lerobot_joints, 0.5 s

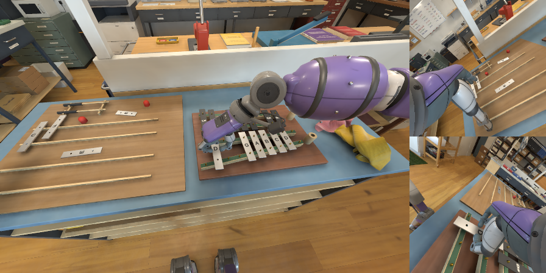R joints 116 55 -98 121 102 -49 -31, 391 -76 48, -2 -1 -100, 0 100 -1, 11, tips 17 29 107, 18 63 108, 6 46 63, -10 43 56. L joints 126 107 -63 119 96 -84 14, 353 444 262, 0 0 -100, -100 0 0, 96, tips 15 12 123, 21 -106 124, 4 -106 125, -13 -107 122. Torso joints 399. Base. Head -8 52. Camera 171 -11 412, 61 -9 -79, -14 -99 0
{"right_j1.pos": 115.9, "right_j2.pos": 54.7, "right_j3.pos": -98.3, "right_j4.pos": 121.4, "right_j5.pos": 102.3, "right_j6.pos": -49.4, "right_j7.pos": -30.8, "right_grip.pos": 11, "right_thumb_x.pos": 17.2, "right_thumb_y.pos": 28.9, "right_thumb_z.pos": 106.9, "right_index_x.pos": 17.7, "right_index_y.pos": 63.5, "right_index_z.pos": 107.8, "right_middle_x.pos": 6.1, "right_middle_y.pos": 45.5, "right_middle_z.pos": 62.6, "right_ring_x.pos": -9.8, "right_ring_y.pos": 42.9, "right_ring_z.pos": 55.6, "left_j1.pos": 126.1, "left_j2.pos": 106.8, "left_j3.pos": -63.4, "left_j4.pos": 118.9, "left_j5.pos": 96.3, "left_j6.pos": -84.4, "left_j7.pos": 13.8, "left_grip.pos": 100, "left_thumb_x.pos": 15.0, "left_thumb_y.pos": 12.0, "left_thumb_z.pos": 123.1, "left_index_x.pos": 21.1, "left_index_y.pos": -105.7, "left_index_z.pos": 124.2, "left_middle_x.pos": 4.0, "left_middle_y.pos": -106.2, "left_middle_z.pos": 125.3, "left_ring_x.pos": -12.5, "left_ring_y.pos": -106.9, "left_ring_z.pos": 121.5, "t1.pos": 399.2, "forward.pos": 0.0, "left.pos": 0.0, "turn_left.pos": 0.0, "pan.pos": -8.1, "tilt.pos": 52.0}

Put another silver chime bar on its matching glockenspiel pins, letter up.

{"right_j1.pos": 114.8, "right_j2.pos": 54.1, "right_j3.pos": -98.7, "right_j4.pos": 120.6, "right_j5.pos": 101.7, "right_j6.pos": -49.2, "right_j7.pos": -31.0, "right_grip.pos": 0, "right_thumb_x.pos": 17.1, "right_thumb_y.pos": 34.9, "right_thumb_z.pos": 103.8, "right_index_x.pos": 19.0, "right_index_y.pos": 56.4, "right_index_z.pos": 104.1, "right_middle_x.pos": 6.1, "right_middle_y.pos": 45.5, "right_middle_z.pos": 62.6, "right_ring_x.pos": -9.8, "right_ring_y.pos": 43.0, "right_ring_z.pos": 55.6, "left_j1.pos": 126.1, "left_j2.pos": 106.9, "left_j3.pos": -63.4, "left_j4.pos": 118.9, "left_j5.pos": 96.3, "left_j6.pos": -84.4, "left_j7.pos": 13.8, "left_grip.pos": 100, "left_thumb_x.pos": 15.0, "left_thumb_y.pos": 12.0, "left_thumb_z.pos": 123.1, "left_index_x.pos": 21.1, "left_index_y.pos": -105.7, "left_index_z.pos": 124.2, "left_middle_x.pos": 4.0, "left_middle_y.pos": -106.2, "left_middle_z.pos": 125.3, "left_ring_x.pos": -12.5, "left_ring_y.pos": -106.9, "left_ring_z.pos": 121.5, "t1.pos": 399.2, "forward.pos": 0.0, "left.pos": 0.2, "turn_left.pos": 0.0, "pan.pos": -8.1, "tilt.pos": 52.0}
